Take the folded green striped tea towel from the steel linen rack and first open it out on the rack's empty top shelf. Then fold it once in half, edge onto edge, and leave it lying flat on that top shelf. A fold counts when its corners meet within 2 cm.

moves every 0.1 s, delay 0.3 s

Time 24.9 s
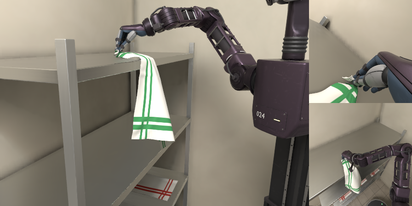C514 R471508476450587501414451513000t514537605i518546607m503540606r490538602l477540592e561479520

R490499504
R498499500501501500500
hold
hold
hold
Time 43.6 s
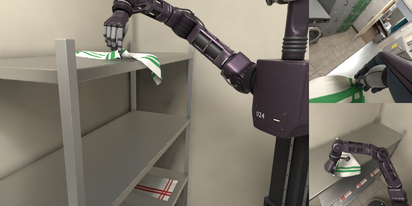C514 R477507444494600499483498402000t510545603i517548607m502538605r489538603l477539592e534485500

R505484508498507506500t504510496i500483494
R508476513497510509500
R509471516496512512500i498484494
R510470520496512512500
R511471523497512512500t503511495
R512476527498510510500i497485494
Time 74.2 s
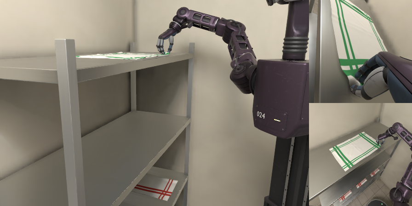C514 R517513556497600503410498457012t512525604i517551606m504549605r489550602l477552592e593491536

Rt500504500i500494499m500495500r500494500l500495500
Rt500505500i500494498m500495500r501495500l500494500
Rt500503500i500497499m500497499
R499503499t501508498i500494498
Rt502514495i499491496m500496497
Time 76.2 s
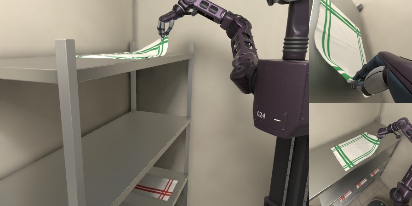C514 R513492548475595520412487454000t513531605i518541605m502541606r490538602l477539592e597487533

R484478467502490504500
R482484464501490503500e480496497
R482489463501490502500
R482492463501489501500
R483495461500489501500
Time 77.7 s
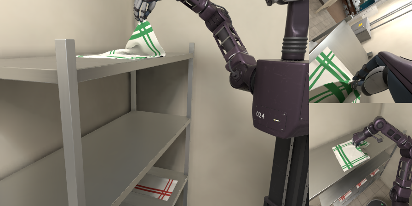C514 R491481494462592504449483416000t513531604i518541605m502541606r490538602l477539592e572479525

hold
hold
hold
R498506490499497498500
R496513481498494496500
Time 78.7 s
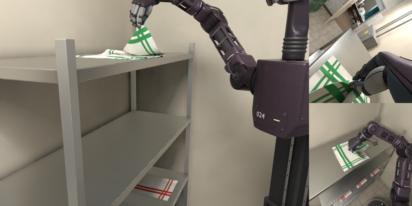C514 R489488484470595498457484411000t513531604i518541605m502541606r490538602l477539592e566480524

R494530478496490495500e480516502
R496526482497491496500e484513501
R498519486498493498500e487512502
R500510491498496499500
R501503496
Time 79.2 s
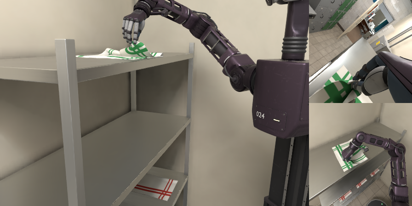C514 R486503471482598488473484405000t513531604i518541605m502541606r490538602l477539592e555485523

R501500499500500500500
hold
hold
hold
hold
R502500500
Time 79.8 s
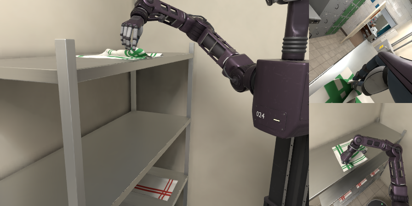C514 R485506468484598486478482404000t513531604i518541605m502541606r490538602l477539592e551488523

hold
hold
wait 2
R498503495
R495506492e493505499
R496509493e493508501
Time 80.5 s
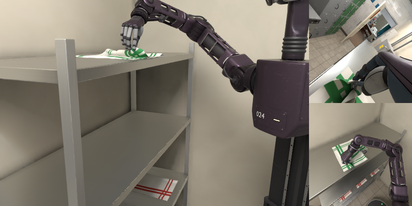C514 R485506468484598486478482404000t513531604i518541605m502541606r490538602l477539592e551489523

R498510495e495509503
R500506497
hold
hold
hold
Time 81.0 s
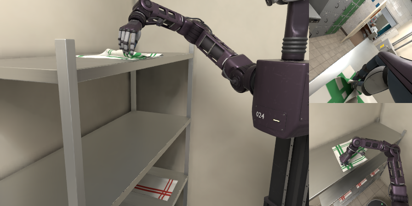C514 R483510466484598486478483404000t513531604i518541605m502541606r490538602l477539592e549491523

Rl500501500
Rt501510497i499497499m501501499r499505500l499504500
Rt500497499i500511501m501511500r499513501l498513501
Rt500489500i500516501m500516500r499519500l499518500
Rt500486500i499517500m501513499r500514500l501518500
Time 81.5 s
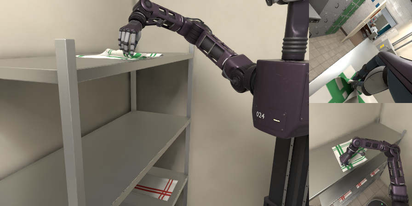C514 R483511466484598486478482404000t513531605i518541605m502541606r490538602l477540592e549491524

Rt500490500i499511499m500510499r501508499l502509499
Rt500496500m500505500r501505499l501505499
Ri500501500r500503500
Rl500501500
hold
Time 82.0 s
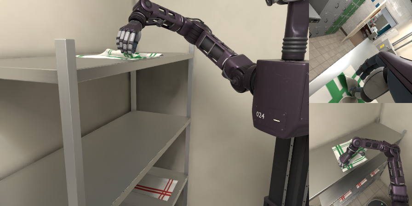C514 R483510466484598486478482404027t512519604i517559605m503558605r490557602l477560592e549491524

hold
R501492498
R501486498
R501489498
hold
hold
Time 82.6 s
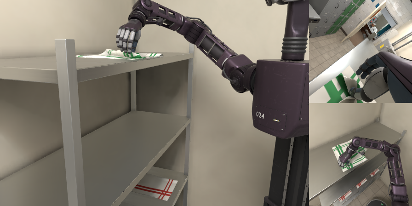C514 R483508466484598486477482404029t513519604i518560606m503560605r489560602l476562592e549491523

hold
R500504492
R500507484
R500507477500499500500
R500503475500500500500e491501494
R501493480499504503500e495501498
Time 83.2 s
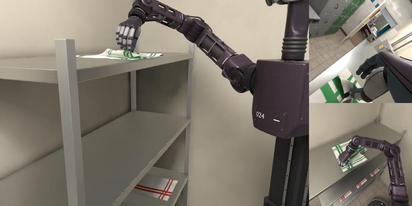C514 R483507465484598486478482404029t513519604i518560606m503560605r489560602l476562592e548489522

R501483488499507506500e502499501
R502479494499508507500
R503480497499507506500
R503489498500504503500
R501496498500502501500
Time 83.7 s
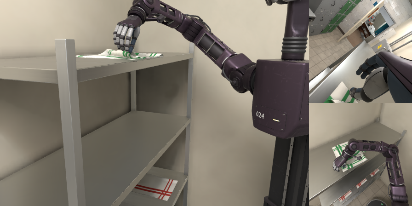C514 R482506455480597486474481405029t513519604i518560606m503560605r489560602l477562592e546488520

hold
hold
R504495504500502502500
R508489509500506505500
R512483515501510508500
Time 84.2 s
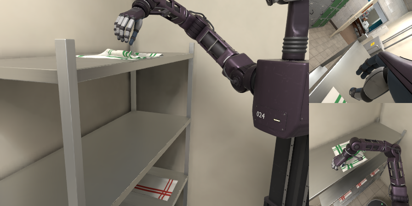C514 R483501454474596487468479408029t513519604i518560606m503560605r489560602l477562592e549486519

R514478519501512509500
R516475521501514510500
R516475523502515510500
R516475527502515509500
R516476533501515507500
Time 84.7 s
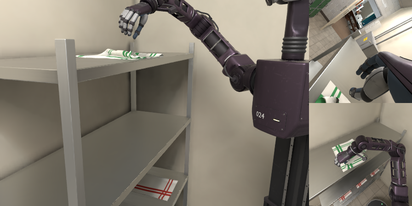C514 R486494461463592492458475412029t513519604i518560606m503560605r489560602l477562592e557485524

R516480541499514502500
R515484549498513497500
R514487552498513494500e518505508
R514488552498512493500e524497502
R515488551498512493500e528490497
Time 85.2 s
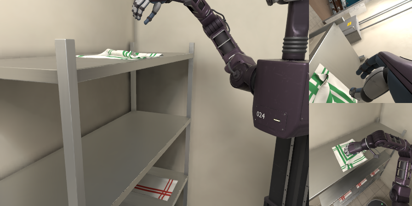C514 R494481479450587505440469426028t513519604i518560606m503560605r489560602l477562592e571486531

R516487551498512494500e526487493
R515487549498512494500e517490494
R514488547499511494500e509491493
R509491536499508495500e504492493
R505494524499506497500e503492493
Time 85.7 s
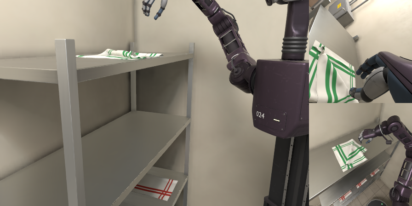C514 R502475508461592510422473444028t513519604i518560606m503560605r489560602l477562592e583484532

R502497510e502494495
R501499501501501499500
hold
hold
hold
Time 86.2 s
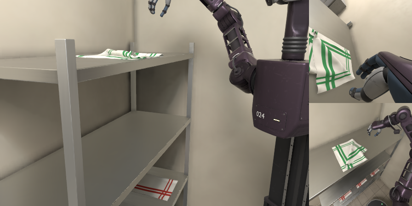C514 R507471526469595511413477456028t513519604i518560606m503560605r489560602l477562592e587480529

hold
R499500498
R499500497
hold
R499500498
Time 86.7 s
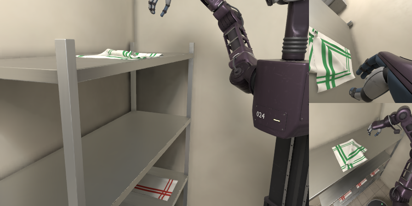C514 R507471526470595512413478456028t513519604i518560606m503560605r489560602l477562592e587480528

hold
hold
R497507497500500499500
R494516496501500498500
R490526495501499497500
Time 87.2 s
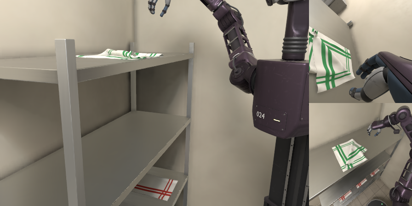C514 R507471526470595512413478455028t513519604i518560606m503560605r489560602l477562592e586480528

R488533494501498496500
R486538494501498495500
R486539494501499495500e495512509
R486539494500499494500e493511508
R488538494498498493500e490511507
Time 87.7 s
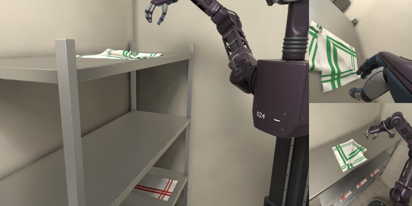C514 R503482524474596513413482454028t513519604i518560606m503560605r489560602l477562592e586484532

R490534495495498491500e489505503
R492530497494498490500e489502500
R495521499495498491500
R497514498496499494500
R499507498497500497500
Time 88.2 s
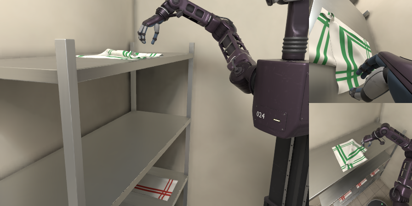C514 R497503522486599509413492452028t513519604i518560606m503560605r489560602l477562592e582489535

R500502499499500499500
hold
R501499498
hold
hold
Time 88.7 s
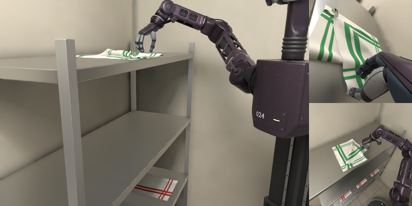C514 R495510522496600502413498451028t513519604i518560606m503560605r489560602l477562592e578491536

hold
hold
R501499498
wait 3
R500501499
R499502499
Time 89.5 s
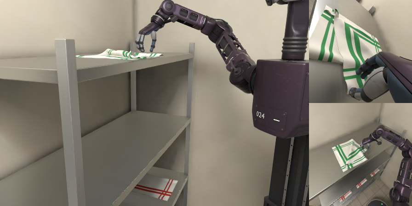C514 R496509522496600503413498450028t513519604i518560606m503560605r489560602l477562592e578491536

R499503499
R499503499
R499503498
R500504498
R500504498
R500504498
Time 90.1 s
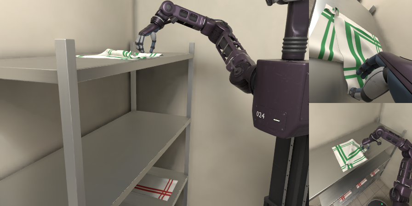C514 R495511522496600503413498450028t513519604i518560606m503560605r489560602l477562592e578491536

R500505498
R500505499
R500504499
R500500498
hold
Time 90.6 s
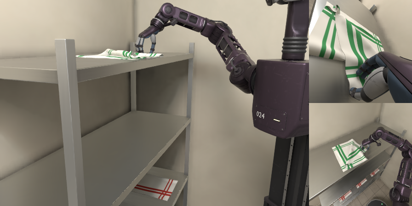C514 R495513522496600503413498450028t513519604i518560606m503560605r489560602l477562592e578493537

hold
hold
hold
hold
R500501499t501500501
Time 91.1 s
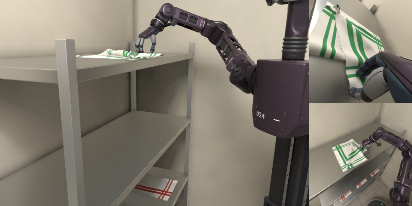C514 R495513522496600503413498450028t512519604i518560606m503560605r489560602l477562592e578493537

R500502499
R500503499
Rt501499500
Rt501498500
hold
Rt501504500i500494499m500495500r500494500l500495500
Ri500494500
Rt500504500i500494500m500495500r500494500l500495500
Rt500504500i500495500m500495500r500494500l500495500
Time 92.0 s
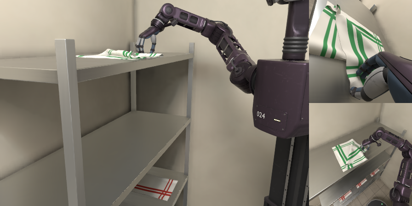C514 R496513522496600503413498450027t512520604i518560606m503560605r489560602l477562592e578493537

Ri500494500m500495500r500494500l501495500
Rt500503500i500494500m500495500r500494500l501495500
Rt501504500i500494500m500495500r500494500l500495500
Rt501504500i500494500m500495500r500494500l500495500
Rt501504500i500494500m500495500r500494499l500495500
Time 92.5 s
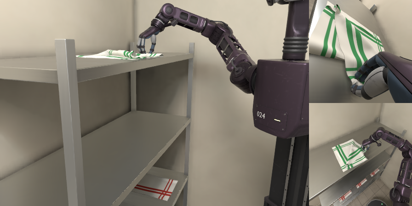C514 R496513522496600503413498451014t512525604i518551606m503552605r489550603l477553592e578493537

Rt500504500i500494499m500494500r500494499l500495500
Rt500504500i500494498m500494500l500495500
Rt500504500m500494499l500495500
Rt500505500l500496500
Rt501502500i500499500m501499500
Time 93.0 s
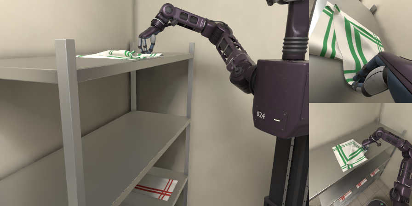C514 R496513522496600503413497451000t512530604i518542606m503544606r489541602l477546592e578493537

Rt501508498i499496499m501497499
Rt502514495i499492497m501495498
Rt502517493i499490496m501494497
hold
Rm500496498
